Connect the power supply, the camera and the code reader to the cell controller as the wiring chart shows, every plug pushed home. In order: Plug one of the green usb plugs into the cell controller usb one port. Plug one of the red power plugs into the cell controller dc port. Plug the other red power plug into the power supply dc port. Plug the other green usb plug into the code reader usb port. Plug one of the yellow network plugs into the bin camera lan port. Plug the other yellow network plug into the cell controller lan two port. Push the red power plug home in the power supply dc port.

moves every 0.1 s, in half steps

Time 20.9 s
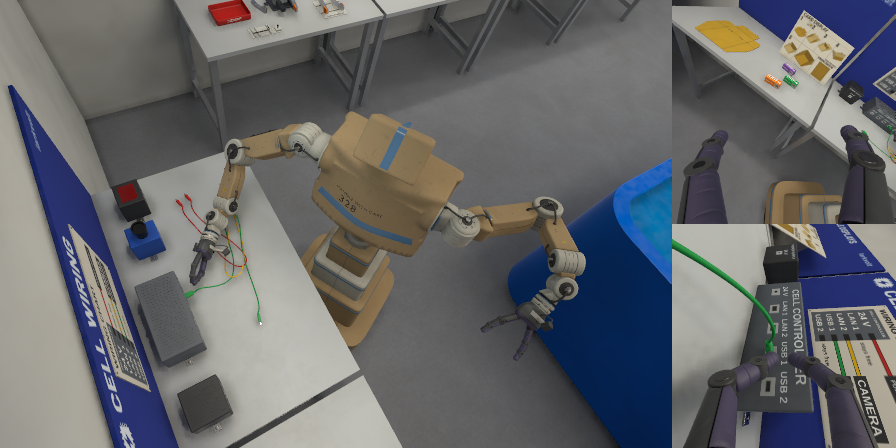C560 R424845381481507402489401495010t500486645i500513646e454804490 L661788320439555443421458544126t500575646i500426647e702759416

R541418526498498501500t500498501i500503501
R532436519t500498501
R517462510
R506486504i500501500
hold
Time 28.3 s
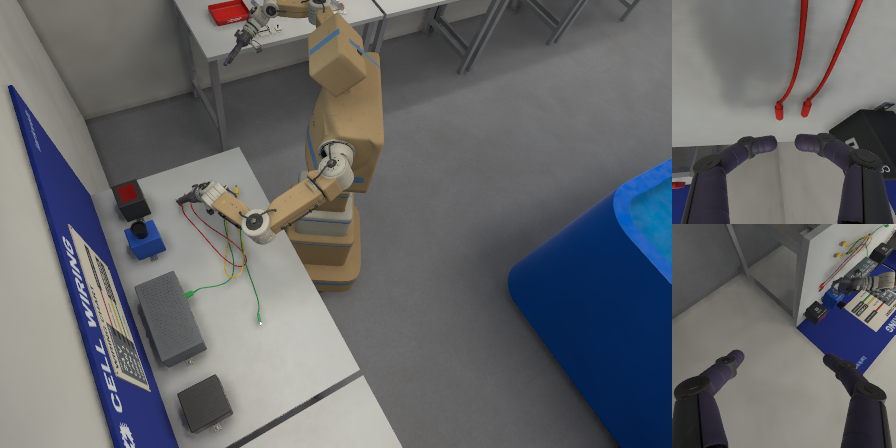C560 R427816614449546427529430435092t500445646i500554647e520771652 L403854469447576538432489428013t500518628i500488628e479786403

hold
hold
R503496497 L503496497
R504496494 L503494497
L503494497
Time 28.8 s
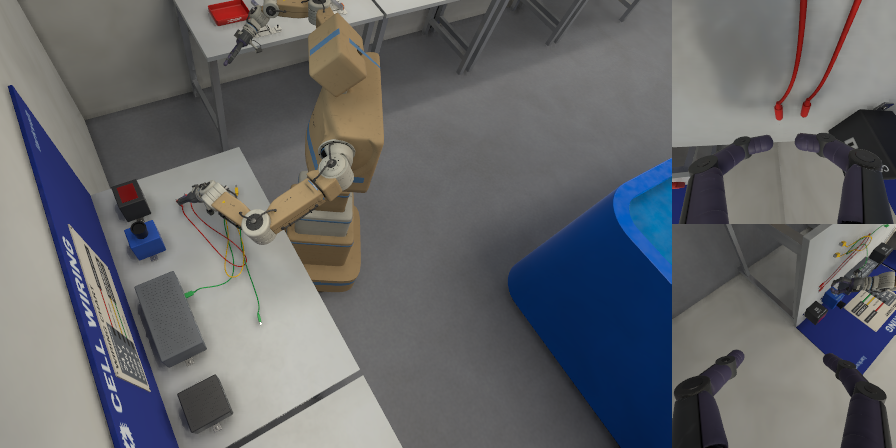C560 R427816614449546427529430435092t500445646i500554647e520771653 L403853469447576538432489428021t500519630i500481630e479786403

L503496497
hold
hold
L500510504502502499500
L496522510502504499500
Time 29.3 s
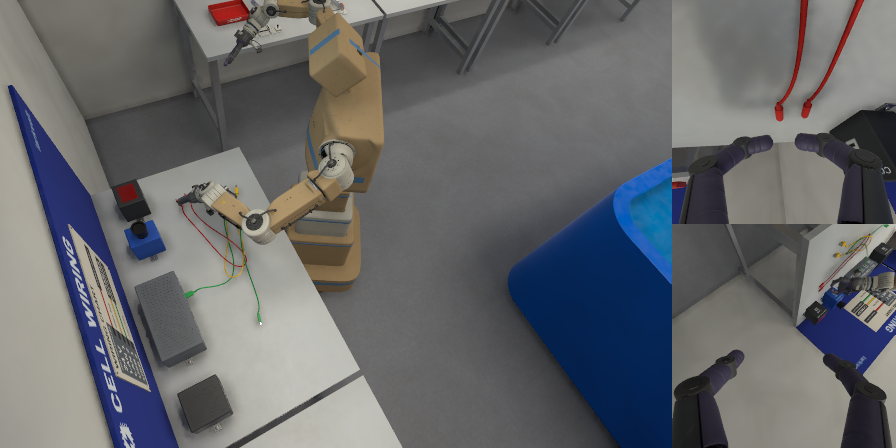C560 R427816614449546427529430435092t500445646i500554647e520771653 L403855470448576539431490428021t500519630i500481630e479786403

L491534515500504500500
L489540515500504500500
L491540515500504500500
L495534509
L497522503
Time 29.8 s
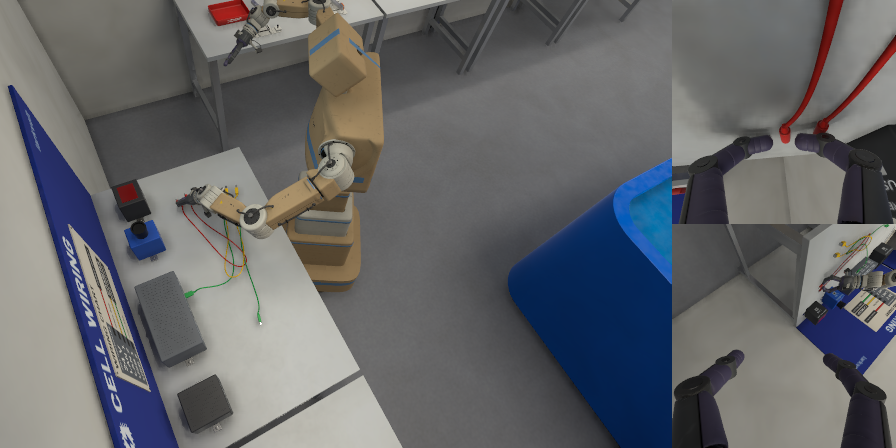C560 R427816614449546427529430435092t500445646i500554647e520771653 L400865473449576541429490430022t500519630i500481630e477791410

L503512501t500496500i500504500
L505504502502500499500t500495498i500507497
L510504504507500495500t500490495i500514492
L510506504511500489500t500487493i500520488
L509504505512500486500i500515492
